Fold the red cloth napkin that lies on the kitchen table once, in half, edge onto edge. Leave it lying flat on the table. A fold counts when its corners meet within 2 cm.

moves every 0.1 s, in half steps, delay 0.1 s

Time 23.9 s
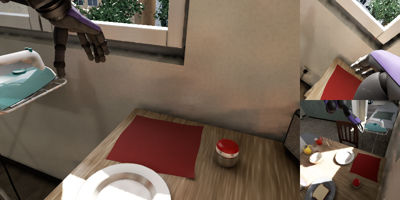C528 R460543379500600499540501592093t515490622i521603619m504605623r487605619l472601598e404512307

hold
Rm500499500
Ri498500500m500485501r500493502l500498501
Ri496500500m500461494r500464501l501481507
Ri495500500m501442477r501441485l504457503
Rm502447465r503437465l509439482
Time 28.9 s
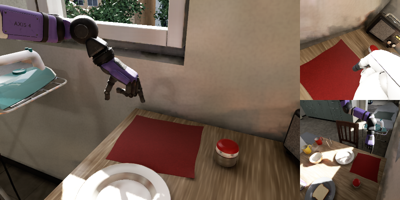C528 R482584411494600502599506486065t515490622i516603619m506537587r491532579l482532570e411512354

R505552493499538502500
R506546496499540502500
R504544495499540502500
R504536495499540502500
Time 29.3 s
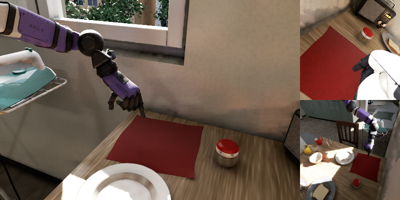C528 R483594410494600504591507460065t515490622i516603619m506537587r491532579l482532570e415509364

R504530495499538502500
R504522495499536502500
R503512499499524502500
hold
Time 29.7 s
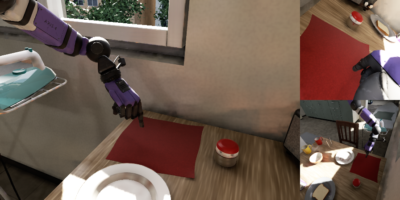C528 R484600409494600505578508438065t515490622i516603619m506537587r491532579l482532570e421504376

hold
hold
hold
R501500498
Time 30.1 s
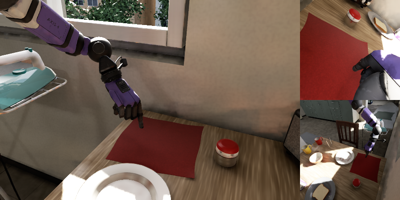C528 R484600409494600505577508436065t515490622i516603619m506537587r491532579l482532570e423502378

hold
R500500496 B501500500
R498500495 B503500500
R497500492 B504500500
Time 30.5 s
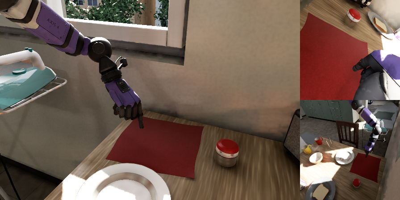C528 R484600409494600505577508436065t515490622i516603619m506537587r491532579l482532570e422502378

R495500491 B505500500
R494502489 B506500500
R494500489 B507500500
R493500486 B508500500
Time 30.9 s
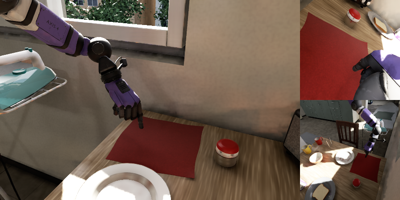C528 R484600409494600505577508436065t515490622i516603619m506537587r491532579l482532570e422504377

R492500483 B508500500
R491502481 B509500500
R493500482 B510500500
R490500478 B512500500
